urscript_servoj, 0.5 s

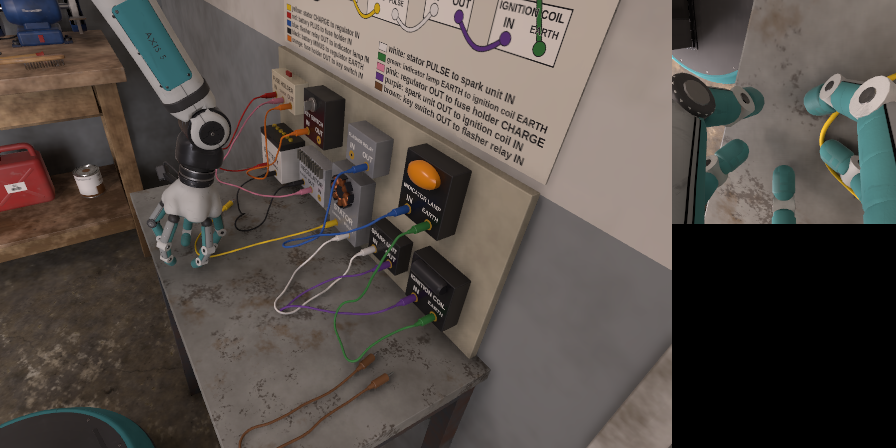R joints 13 48 109 1 39 36, 465 -91 24, -27 7 -96, 62 -75 -23, 56, tips 0 -35 146, 34 -11 146, 21 30 147, -21 29 146, -34 -11 146. Torso joints 750. Base. Camera 216 -711 553, 59 55 -59, 71 -70 5
servoj([0.2260, 0.8417, 1.8961, 0.0106, 0.6869, 0.6301])
rq_move(165)
set_thumb([0.000, -0.035, 0.146])
set_index([0.034, -0.011, 0.146])
set_middle([0.021, 0.030, 0.147])
set_ring([-0.021, 0.029, 0.146])
set_little([-0.034, -0.011, 0.146])
set_torso([0.750])
set_base([0.000, 0.000, 0.0000])

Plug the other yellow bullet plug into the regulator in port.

servoj([0.2389, 0.8313, 1.9240, 0.0040, 0.6725, 0.6227])
rq_move(166)
set_thumb([0.000, -0.036, 0.146])
set_middle([0.020, 0.028, 0.147])
